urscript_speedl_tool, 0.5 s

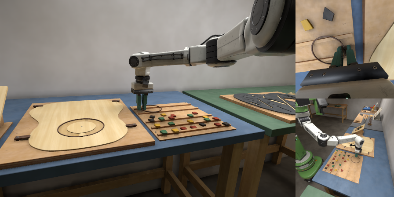R -19 282 861, 0 100 0, -94 0 -35, 16. Base. Camera 295, 1 27 96, 100 -4 0

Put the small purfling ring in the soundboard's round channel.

speedl(in_tool([0.000, 0.000, 0.001, 0.00, 0.00, 0.00]), a=5)
rq_move(254)
set_base([0.000, 0.000, 0.000])
